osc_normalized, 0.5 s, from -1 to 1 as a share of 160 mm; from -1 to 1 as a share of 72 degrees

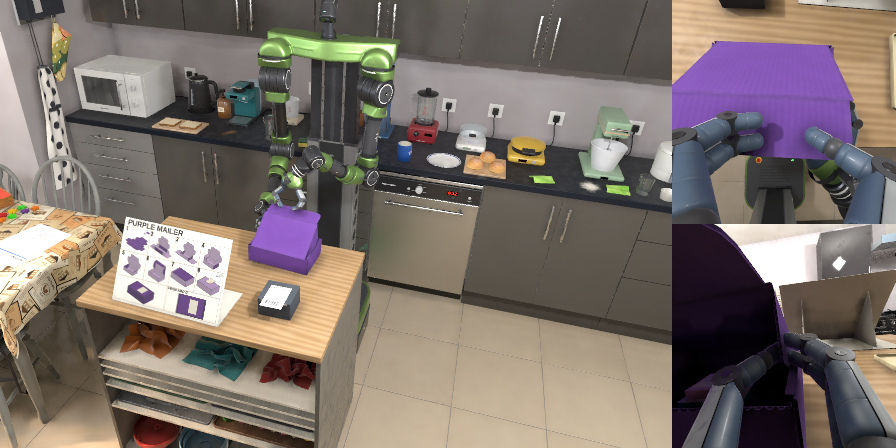R 500 -117 106, 97 7 24, 8 -100 -1, 0, tips 0 -6 144, 12 7 145, -12 9 146. L 458 -31 182, 47 -3 -88, -7 -100 0, 40, tips 0 29 130, 12 -28 131, -12 -27 130. Base. Camera 2192 637 1249, -82 -22 -52, -28 96 4

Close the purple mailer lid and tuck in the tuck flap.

[0.000, 0.000, 0.000, 0.000, 0.000, 0.000, 0.99, 0.000, -0.007, 0.007, 0.000, 0.000, 0.000, 0.000, 0.000, 0.000, -0.028, -0.102, -0.069, -0.002, -0.036, 0.000, 0.78, 0.000, -0.071, 0.001, 0.000, 0.084, 0.000, 0.000, 0.109, -0.012, 0.000, 0.000, 0.000]
